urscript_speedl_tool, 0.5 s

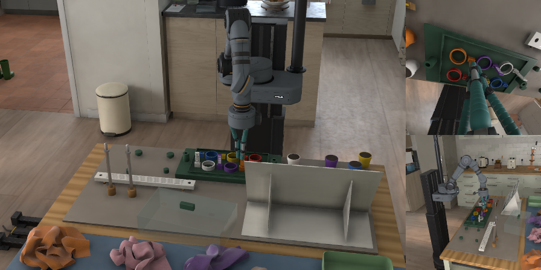R 126 1042 1726, 0 100 0, -65 0 -76, 6. Base. Camera 1141, -1 48 88, 100 2 0

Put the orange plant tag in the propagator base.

speedl(in_tool([0.001, 0.000, 0.009, 0.00, 0.00, 0.00]), a=5)
rq_move(243)
set_base([0.000, 0.000, 0.000])
